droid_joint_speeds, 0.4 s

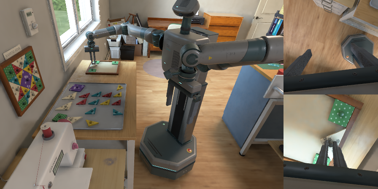R joints 75 84 -82 80 -90 82 -78, 478 -719 894, 0 0 -100, 96 -28 0, 14. L joints -13 119 20 120 117 -80 36, 440 434 1119, 0 0 -100, 0 -100 0, 128. Torso joints 700. Base. Camera 897 840 1594, -45 -70 -56, -86 51 5

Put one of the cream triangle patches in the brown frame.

[-0.05, -0.03, -0.02, -0.05, 0.01, -0.07, -0.02, 0.94, 0.00, 0.00, 0.00, 0.00, 0.00, 0.00, 0.00, 0.00, 0.000, 0.000, 0.000, 0.000]
